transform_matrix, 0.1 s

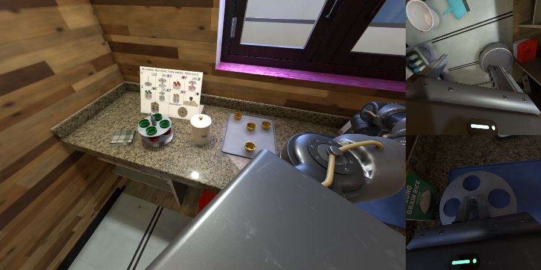R -168 -923 88, -58 -50 -65, -65 76 0, 19. L 337 458 242, 0 0 -100, 0 -100 0, 110. Base. Head -43 47. Camera 108 -55 601, 50 -47 -73, -68 -73 0
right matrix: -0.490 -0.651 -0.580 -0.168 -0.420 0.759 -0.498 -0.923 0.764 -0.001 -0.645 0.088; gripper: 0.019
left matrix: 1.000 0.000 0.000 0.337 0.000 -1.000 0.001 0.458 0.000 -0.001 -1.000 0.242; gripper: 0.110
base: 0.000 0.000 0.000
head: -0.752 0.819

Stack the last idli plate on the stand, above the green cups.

right matrix: -0.485 -0.660 -0.574 -0.164 -0.425 0.752 -0.504 -0.923 0.764 0.000 -0.645 0.089; gripper: 0.000
left matrix: 1.000 0.000 0.000 0.338 0.000 -1.000 0.000 0.458 0.000 0.000 -1.000 0.242
head: -0.750 0.820
